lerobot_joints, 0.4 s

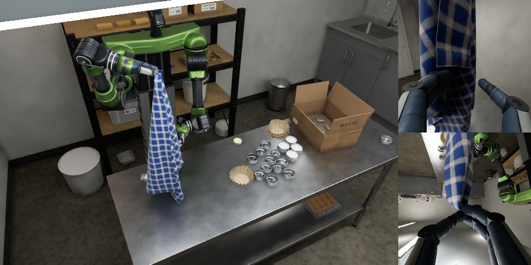R joints 20 96 59 74 -103 -138, 621 -202 737, -20 85 -48, -96 -27 -7, 0, tips 0 -8 144, 12 3 146, -12 4 147. L joints -20 18 114 79 -82 45, 553 -153 308, 55 -83 -6, -83 -55 -1, 50, tips 0 34 146, 12 -33 147, -12 -33 147. Torso joints 625. Camera 1586 -471 1241, -70 33 -63, 43 90 0
{"right_j1.pos": 20.2, "right_j2.pos": 96.5, "right_j3.pos": 59.0, "right_j4.pos": 73.6, "right_j5.pos": -103.4, "right_j6.pos": -137.9, "right_grip.pos": 0, "right_thumb_x.pos": 0.0, "right_thumb_y.pos": -7.9, "right_thumb_z.pos": 143.9, "right_index_x.pos": 11.5, "right_index_y.pos": 3.0, "right_index_z.pos": 145.7, "right_middle_x.pos": -11.5, "right_middle_y.pos": 3.8, "right_middle_z.pos": 146.5, "left_j1.pos": -20.1, "left_j2.pos": 17.9, "left_j3.pos": 114.1, "left_j4.pos": 78.8, "left_j5.pos": -82.0, "left_j6.pos": 44.6, "left_grip.pos": 39, "left_thumb_x.pos": 0.0, "left_thumb_y.pos": 33.8, "left_thumb_z.pos": 145.5, "left_index_x.pos": 11.5, "left_index_y.pos": -33.0, "left_index_z.pos": 147.2, "left_middle_x.pos": -11.5, "left_middle_y.pos": -32.9, "left_middle_z.pos": 146.9, "t1.pos": 624.5}

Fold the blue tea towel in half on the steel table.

{"right_j1.pos": 20.2, "right_j2.pos": 96.5, "right_j3.pos": 59.0, "right_j4.pos": 73.7, "right_j5.pos": -103.4, "right_j6.pos": -137.9, "right_grip.pos": 0, "right_thumb_x.pos": 0.0, "right_thumb_y.pos": 4.1, "right_thumb_z.pos": 138.4, "right_index_x.pos": 11.5, "right_index_y.pos": -6.3, "right_index_z.pos": 141.1, "right_middle_x.pos": -11.5, "right_middle_y.pos": -8.2, "right_middle_z.pos": 140.8, "left_j1.pos": -19.5, "left_j2.pos": 19.0, "left_j3.pos": 111.9, "left_j4.pos": 79.7, "left_j5.pos": -81.7, "left_j6.pos": 43.3, "left_grip.pos": 40, "left_thumb_x.pos": 0.0, "left_thumb_y.pos": 34.1, "left_thumb_z.pos": 145.5, "left_index_x.pos": 11.5, "left_index_y.pos": -33.3, "left_index_z.pos": 147.2, "left_middle_x.pos": -11.5, "left_middle_y.pos": -33.2, "left_middle_z.pos": 146.9, "t1.pos": 624.6}
